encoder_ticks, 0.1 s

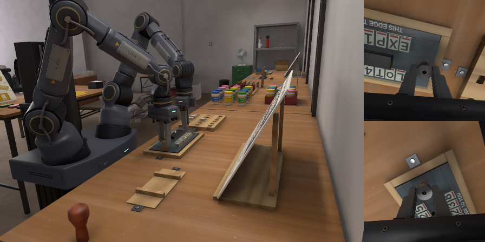R joints -31 34 2 105 -22 54 -20, 398 -18 56, 0 1 -100, -92 39 0, 25. L joints -5 21 7 113 -28 54 36, 402 177 57, 0 0 -100, -12 99 0, 23. Torso joints 415. Base. Camera 798 -828 361, -37 89 -26, 93 37 -4
1697,2435,2065,3240,1800,2659,1823,25,1996,2286,2129,3335,1731,2657,2459,23,415,0,0,2048

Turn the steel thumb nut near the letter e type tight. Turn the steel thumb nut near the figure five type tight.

1636,2435,1987,3241,1846,2655,2109,13,2046,2288,2183,3336,1709,2665,2156,13,415,0,0,2048
